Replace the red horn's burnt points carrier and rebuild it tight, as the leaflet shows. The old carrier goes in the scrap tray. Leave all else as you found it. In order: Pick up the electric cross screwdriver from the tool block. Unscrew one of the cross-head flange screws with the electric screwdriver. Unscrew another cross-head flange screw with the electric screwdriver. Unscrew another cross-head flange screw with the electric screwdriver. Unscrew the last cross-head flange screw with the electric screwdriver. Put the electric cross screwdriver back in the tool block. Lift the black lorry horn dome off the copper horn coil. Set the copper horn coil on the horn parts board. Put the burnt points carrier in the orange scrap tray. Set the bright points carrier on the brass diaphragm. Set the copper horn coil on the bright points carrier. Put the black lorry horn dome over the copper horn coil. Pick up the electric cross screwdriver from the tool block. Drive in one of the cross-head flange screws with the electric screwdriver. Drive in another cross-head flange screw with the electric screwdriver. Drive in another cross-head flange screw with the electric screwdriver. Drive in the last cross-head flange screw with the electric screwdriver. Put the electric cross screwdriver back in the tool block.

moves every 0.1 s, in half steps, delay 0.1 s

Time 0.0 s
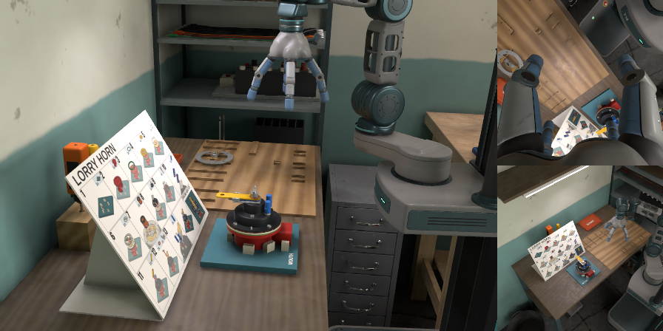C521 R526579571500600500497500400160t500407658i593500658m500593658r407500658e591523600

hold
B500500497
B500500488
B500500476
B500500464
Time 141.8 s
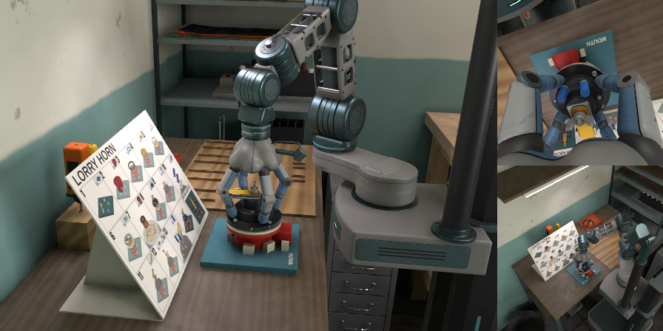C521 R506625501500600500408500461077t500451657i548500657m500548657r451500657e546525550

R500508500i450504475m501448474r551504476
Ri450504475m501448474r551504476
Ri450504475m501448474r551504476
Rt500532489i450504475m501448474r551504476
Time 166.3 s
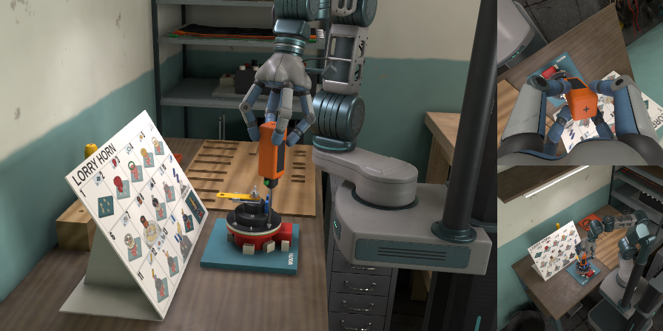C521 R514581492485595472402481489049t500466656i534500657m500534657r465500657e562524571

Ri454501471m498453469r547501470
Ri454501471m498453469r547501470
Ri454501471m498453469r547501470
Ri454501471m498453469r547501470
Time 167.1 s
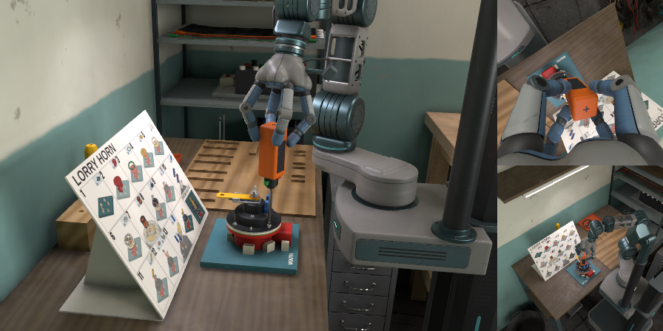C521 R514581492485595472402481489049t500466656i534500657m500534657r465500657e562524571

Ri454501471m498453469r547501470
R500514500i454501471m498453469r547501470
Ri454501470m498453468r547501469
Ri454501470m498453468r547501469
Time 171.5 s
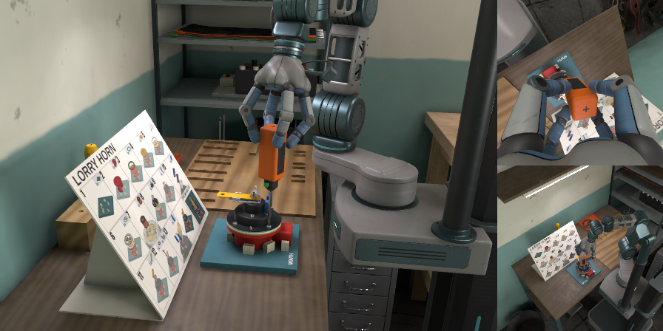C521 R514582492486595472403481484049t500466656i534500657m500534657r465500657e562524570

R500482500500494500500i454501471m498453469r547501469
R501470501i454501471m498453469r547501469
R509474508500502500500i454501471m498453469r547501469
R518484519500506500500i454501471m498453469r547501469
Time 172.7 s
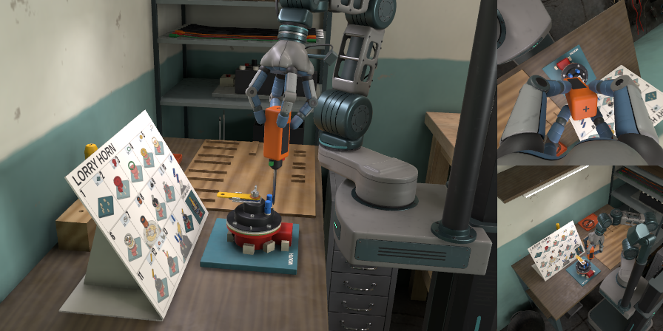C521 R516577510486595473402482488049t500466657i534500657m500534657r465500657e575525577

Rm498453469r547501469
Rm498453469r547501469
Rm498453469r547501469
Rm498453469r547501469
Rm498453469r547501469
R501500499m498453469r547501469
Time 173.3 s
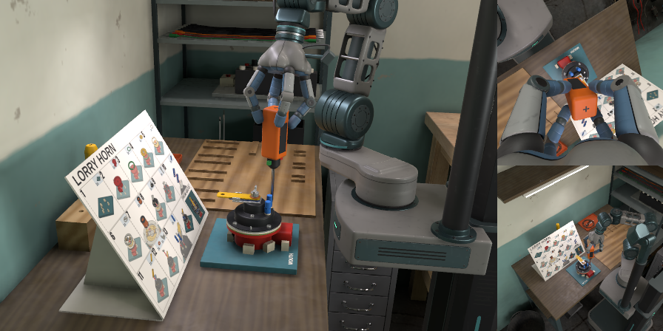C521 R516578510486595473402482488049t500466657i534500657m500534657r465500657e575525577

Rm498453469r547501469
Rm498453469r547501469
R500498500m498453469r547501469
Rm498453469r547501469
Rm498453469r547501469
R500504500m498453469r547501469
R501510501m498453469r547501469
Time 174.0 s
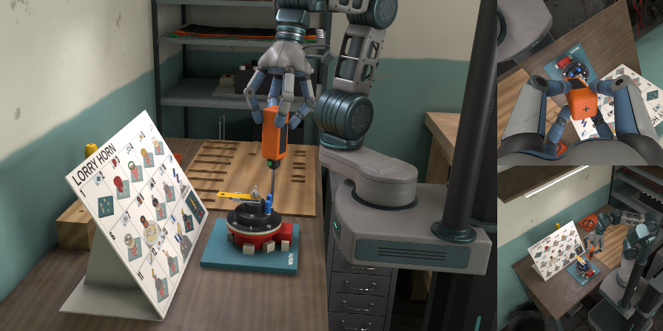C521 R516578510486595473402482488049t500466657i534500657m500534657r465500657e575525577

R503516503m498453469r547501469
R503516503m498453469r547501469
R501514501m498453469
R500512500m498453469
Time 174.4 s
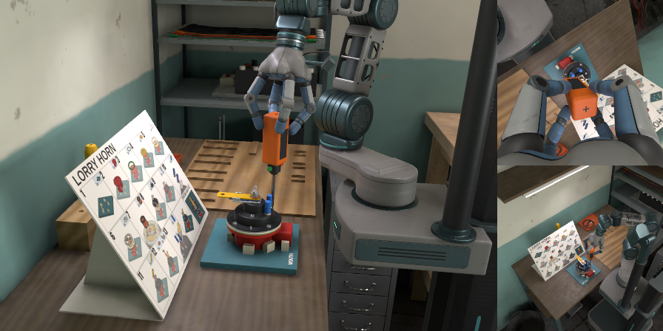C521 R516581510486595473402482488049t500466657i534500657m500534657r465500657e576526578

R500514500m498453469
R500514500m498453469
Rm498453469
Rm498453469
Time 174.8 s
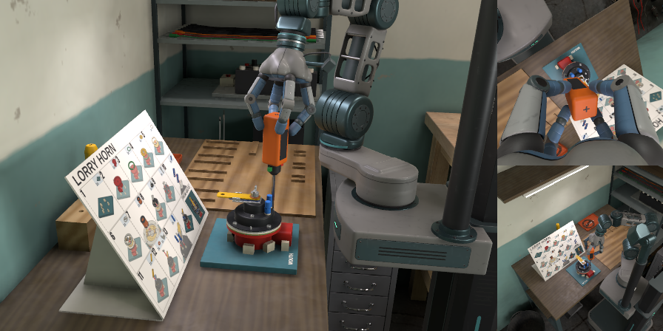C521 R516581510485595472402482488049t500466657i535500657m500534657r465500657e576526578

Rm498453469
R500514500m498453469
Rm498453469
Ri454501470m498453469
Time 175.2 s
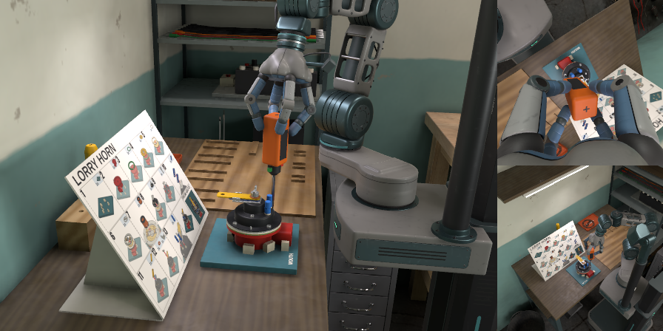C521 R517581510485595472402482488049t500466657i535500657m500534657r465500657e576526578

R499514501m498453469
Rm498453469
R499514501m498453469
Rm498453469
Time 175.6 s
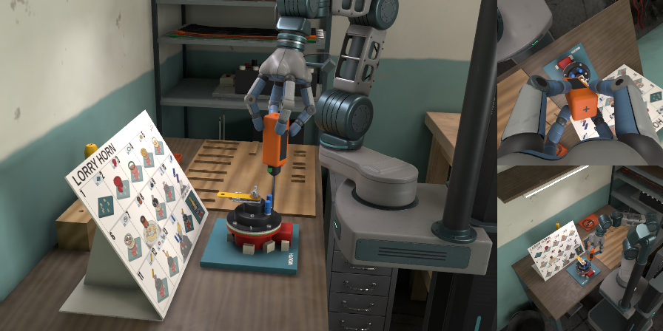C521 R516582510485595472402482488049t500466657i535500657m500534657r465500657e576526578

R500514500m498453469
Rm498453469
R500514500m498453469
Rm498453469
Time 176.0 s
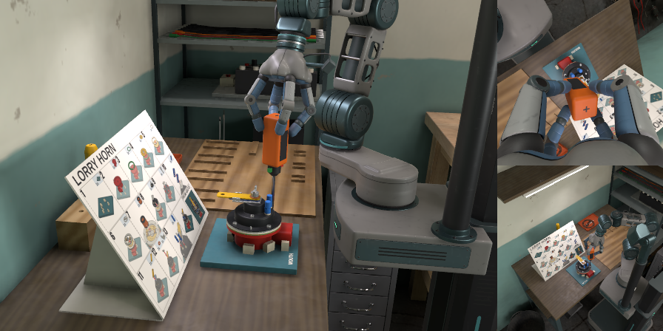C521 R516582510485595472402482488049t500466657i535500657m500534657r465500657e576526578

Rm498453469
R499514501m498453469
Rm498453469
R500514500m498453469
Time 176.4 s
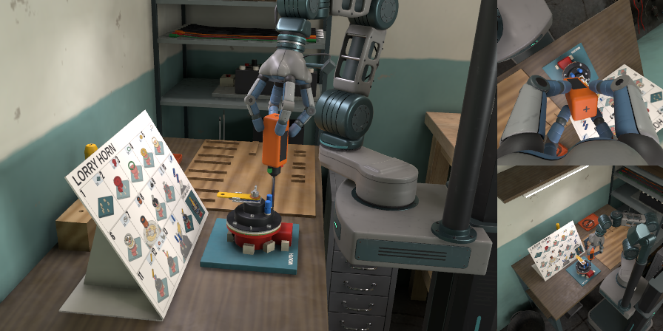C521 R516582510485595472402482488049t500466657i534500657m500534657r465500657e576526578

Rm498453469
Rm498453469
Rm498453469
R500514500m498453469
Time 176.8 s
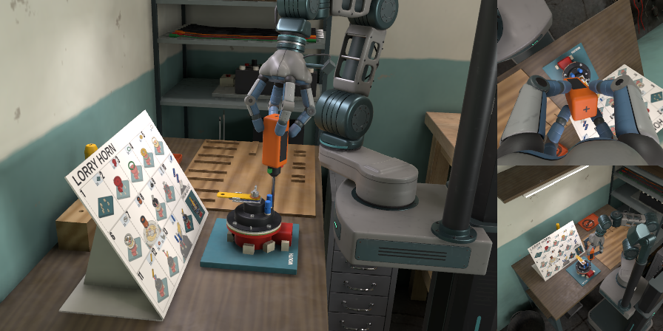C521 R516582510485595473402482488049t500466657i535500657m500534657r465500657e576526578

Rm498453469
Rm498453469
Rm498453469
R499512501m498453469
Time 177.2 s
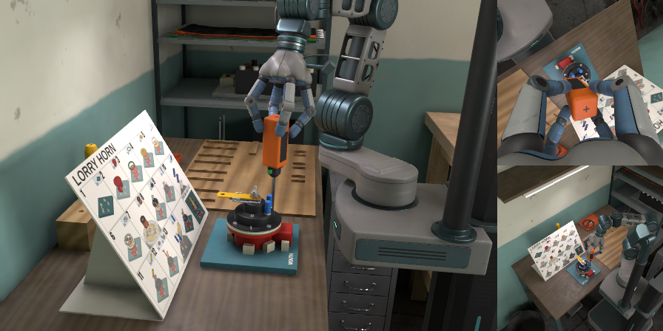C521 R517582510486595473403482487049t500466657i534500657m500534657r465500657e576526578

R499514501m498453469
Rm498453469
Rm498453469
Rm498453469
Rm498453469
Rm498453469
Rm498453469
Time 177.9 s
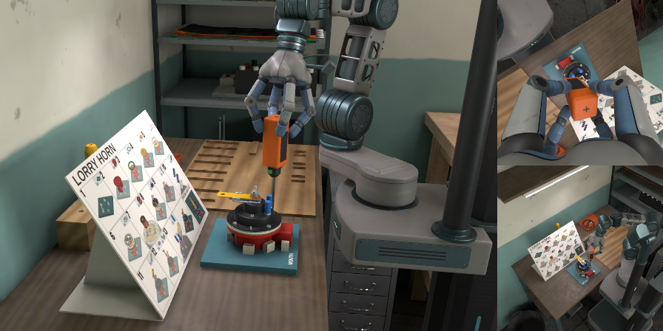C521 R517582510486595472403481486049t500466657i534500657m500534657r465500657e576526578

Rm498453469
Rm498453469
Rm498453469
R499510501499500499500m498453469
R499506501499494499500m498453469
R499502501501490499500m498453469
R499498499500488500500m498453469
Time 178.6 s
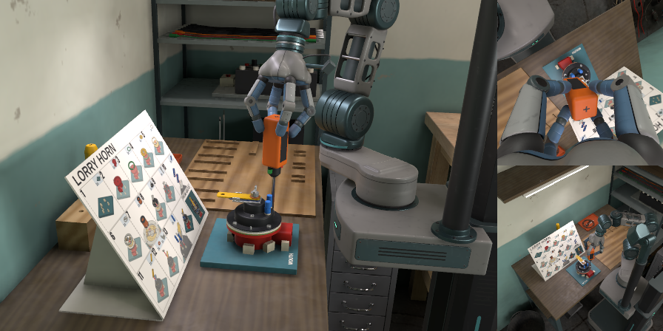C521 R517582510487595472403482483049t500466657i534500657m500534657r465500657e576525577

R499486499500492500500m498453469
R499472501m498453469
R492472509500502500500m498453469
R484482515499506499500m498453469
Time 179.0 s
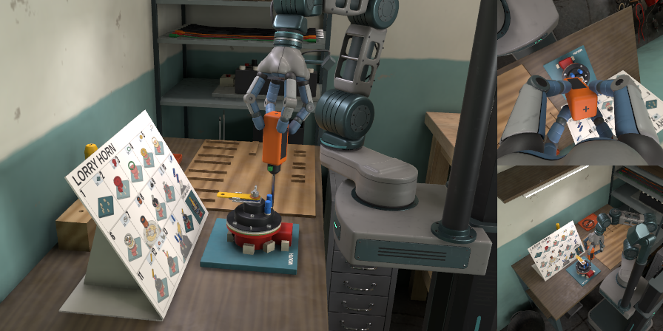C521 R516580510489595472404482478049t500466657i534500657m500534657r465500657e575525575

R470490527499510499500m497453469
R455496535500514500500m497453469
R444498520500512500500m497453469
R440500498500508500500m497453469
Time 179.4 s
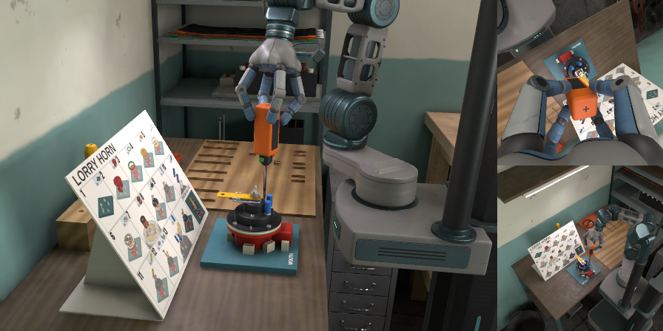C521 R510577515487595472403482485049t500466657i534500657m500534657r465500657e574524573

R447500482500504500500m497453469
R459500480m497453469
R478500486m497453469
Rm497453469
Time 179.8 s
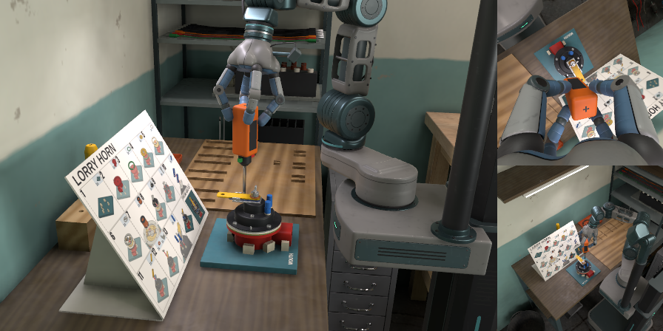C521 R499578513487595472402483488049t500466657i534500657m500534657r465500657e566523568

Rm497453469
Rm497453469
Rm497453469
R500502500m497453469
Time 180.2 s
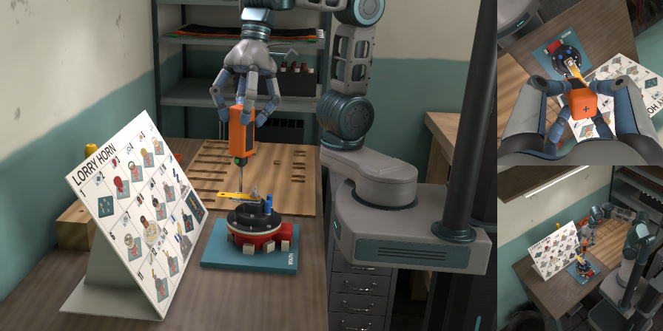C521 R498578512486595472402483488049t500466657i534500657m500534657r465500657e565523568

R500508503m497453469
R499514504m497453469
R500518503m497453469
R500516500m497453469
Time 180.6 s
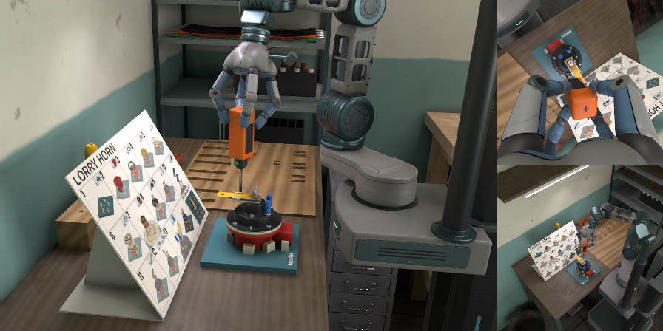C521 R498580513486595472402483489049t500466657i534500657m500534657r465500657e566523568

R500512500m497453469
R500512500m497453469
R500514500m497453469
R500514500m497453469
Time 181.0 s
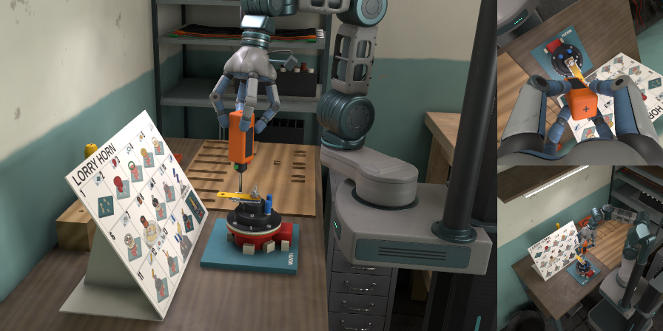C521 R498581513486595472402482489049t500466657i534500657m500534657r465500657e566523568

Rm497453469
Rm497453469
Rm497453469
Rm497453469
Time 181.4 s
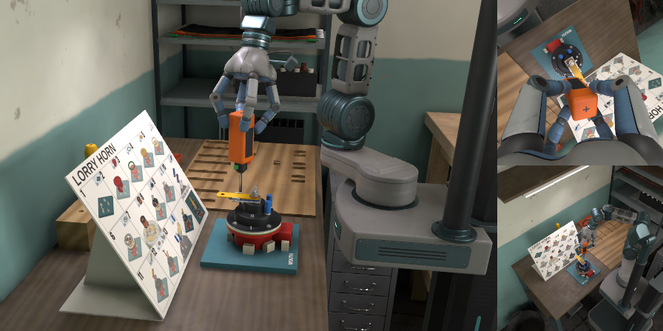C521 R498582513486595472402482489049t500466657i534500657m500534657r466500657e566523569

Rm497453469
Rm497453469
Rm497453469
Ri454500471m497453469
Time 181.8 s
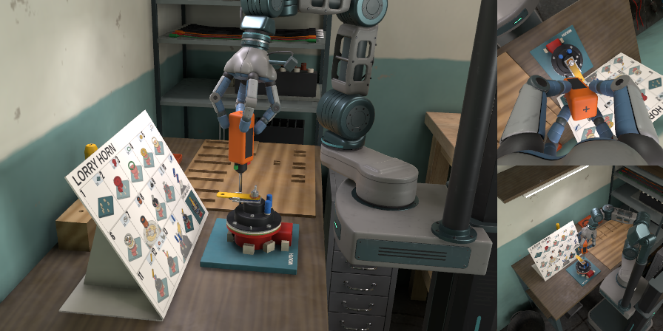C521 R498582513486595472402482488049t500466657i534500657m500534657r465500657e566523569

Rm497453469
R500514500m497453469
Rm497453469
Rm497453469
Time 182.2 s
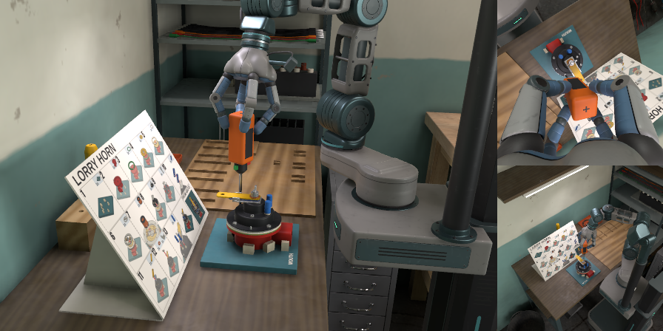C521 R498582513486595472402482489049t500466657i534500657m500534657r466500657e566523569

Rm497453469
Rm497453469
Rm497453469
Rm497453469
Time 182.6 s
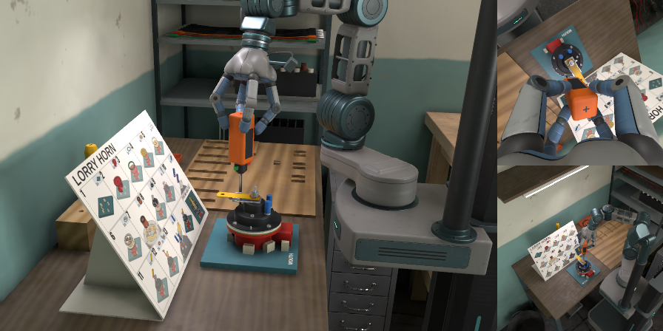C521 R498582513486595472402482488049t500466657i534500657m500534657r465500657e566523569

R499512499m497453469
Rm497453469
R500512500m497453469
R500512500m497453469
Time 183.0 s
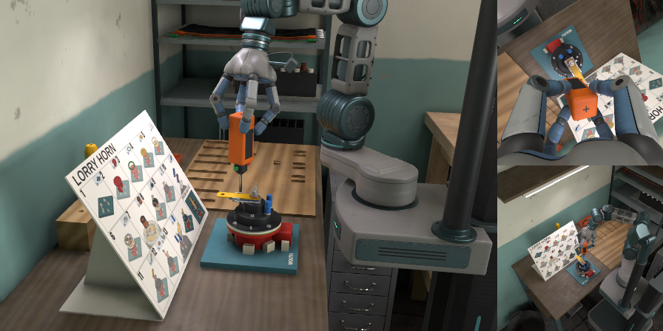C521 R498582513486595472402482488049t500466657i534500657m500534657r465500657e566523569

Rm497453469
Rm497453469
R500512500m497453469
Rm497453469
